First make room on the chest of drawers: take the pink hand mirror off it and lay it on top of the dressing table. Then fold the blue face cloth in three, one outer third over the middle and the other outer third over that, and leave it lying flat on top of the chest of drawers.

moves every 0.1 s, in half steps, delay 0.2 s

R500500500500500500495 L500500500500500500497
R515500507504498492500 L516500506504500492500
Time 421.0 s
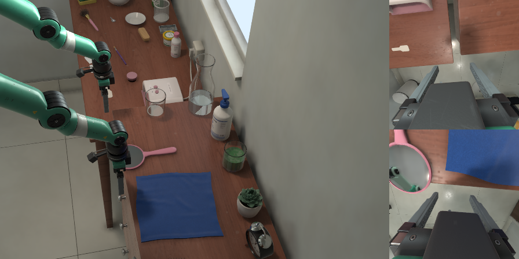C547 R459860516500600500524500403080e420755498 L436860611500600500524500403080e396755594

R539500517511496480488 L541500513509498479494
R556498524517492468500 L563498516516496467500
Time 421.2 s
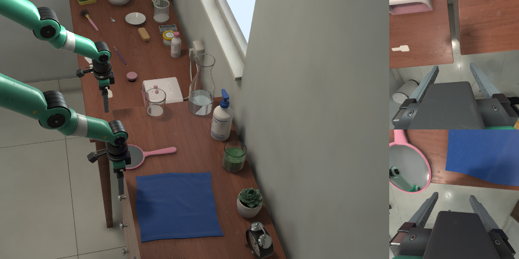C547 R459860516501600500524500403075e419756498 L436860611501600500524500403080e395756594

R566494527519490462492 L570494516517494458495
R563488524520488459500 L566486510518494456500
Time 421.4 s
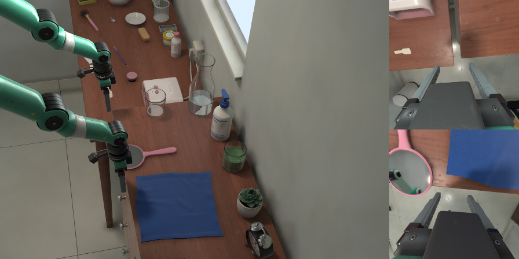C547 R463860518508600504526502403068e417758496 L440860612508600504525502403074e393758592

R556482517520488459486 L551482503516494454491
R536476506517484458500 L521478485515492455500
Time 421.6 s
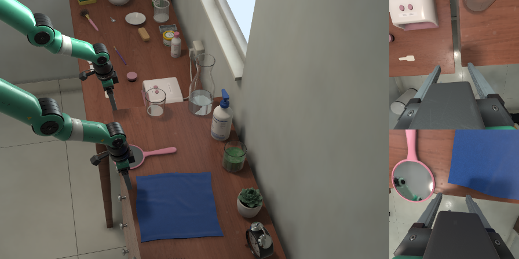C547 R469859520518598510530504405060e413761494 L446859613519598509527503404069e389762590

R511468495515482460485 L479478463513490456495
R476462480511478460500 L436482448508490467500
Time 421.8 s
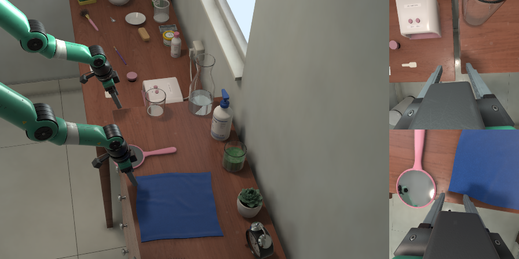C547 R472857521528595516533506406046e408765491 L449857613531594513529504404060e382767586

R444454469509476464493 L400488439504490478495
R431454465507478468500 L380496438499490488500
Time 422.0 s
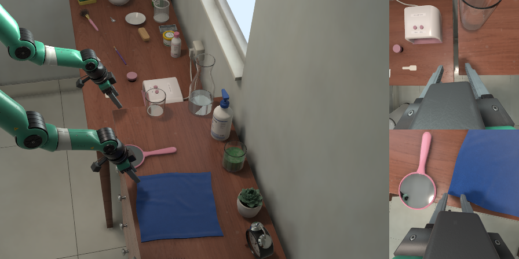C547 R472855520537591521539505408031e399770487 L446856609540590517532504405055e370772581

R436458469504482475500 L367502440497490495496
R453470479502488482500 L363506443496492501500
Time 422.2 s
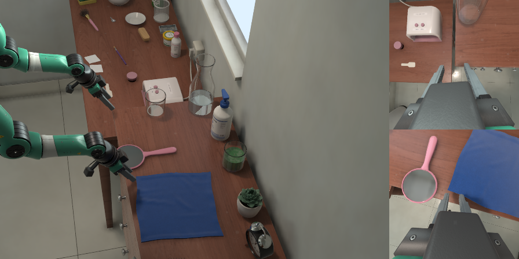C547 R467851517543587525546503411025e387774482 L437855605543588519535502406050e357775576

L361506446495494503500
R488494494 L375506456495494506500
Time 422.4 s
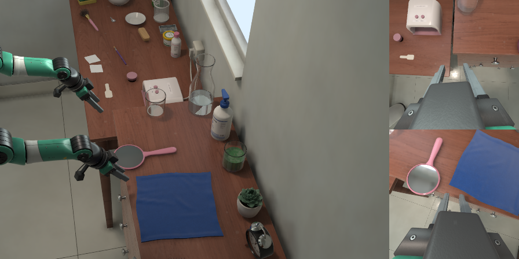C547 R462847515548583528550500413025e379776479 L424855599543588519538501407046e346776572

R496498498 L397506465
L431504475496496505500
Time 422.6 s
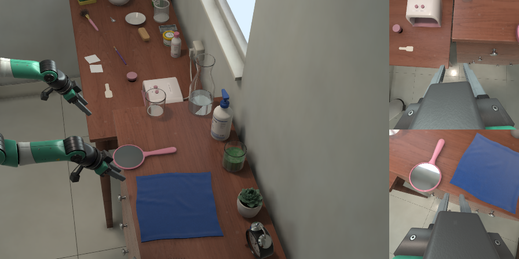C547 R461847515549583528550500414025e377776478 L416856596542589518539500408046e337775570

L461502486498498504497
hold
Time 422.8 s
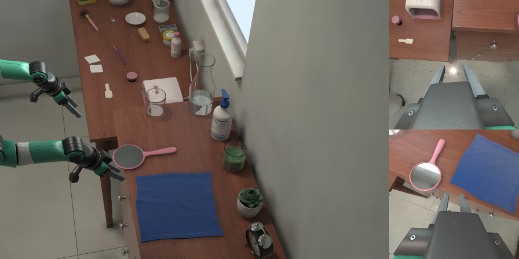C547 R461847515549583528550500414025e377776478 L409856594541590518540500408046e331774568

L494502499500500500497
L500500500500500500500
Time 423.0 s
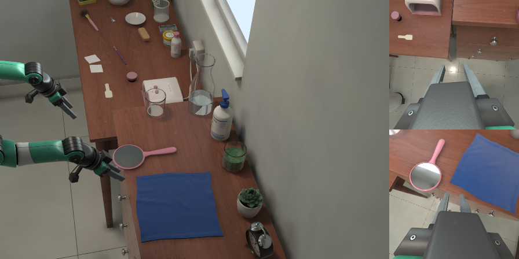C547 R461847515549583528550500414025e377776478 L407856593540590517540500408043e330774568

L500500500
hold
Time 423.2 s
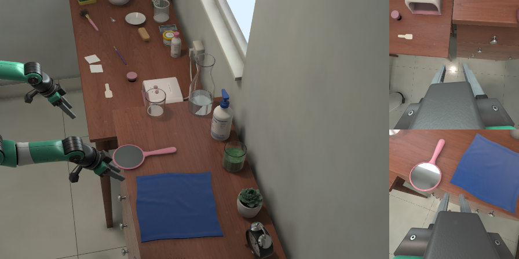C547 R461847515549583528550500414025e377776478 L407856593540590518540500408043e330774568

hold
B501499500
B506496499
B514490497
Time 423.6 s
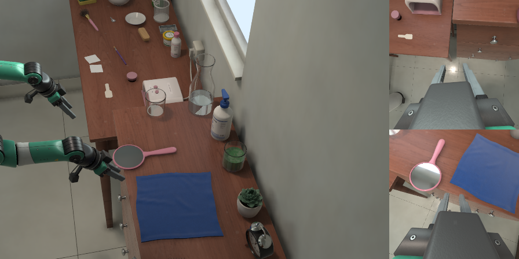C547 R461847515549583528550500414025e377776478 L407856593540590518540500408043e330774568

B524483494
B533476492
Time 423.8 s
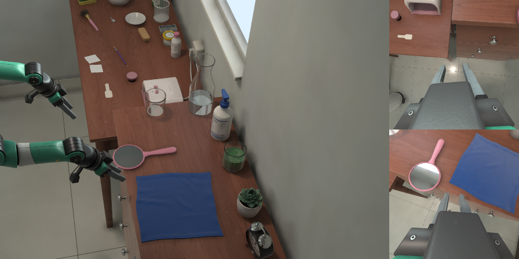C547 R463847513549583528550500413025e379776477 L410856592540590517540500408043e333774567

B541470490
B548465489
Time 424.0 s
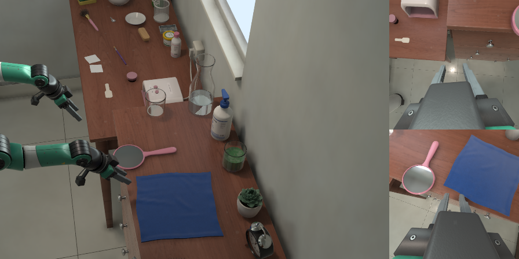C547 R473847508549583527549500413025e386776473 L421856587540590517539500408043e340774564

B552462487
B554460487
